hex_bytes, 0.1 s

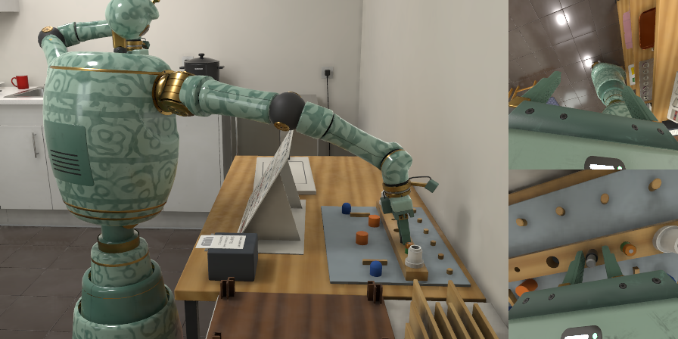R 380 559 1253, 20 98 -1, -8 0 -100, 32. L -447 240 1991, 0 100 0, 82 0 -57, 110. Base. Camera 609, 0 28 96, 100 2 0

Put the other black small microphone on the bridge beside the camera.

800800800800800800B4A800800800800800800000800800800
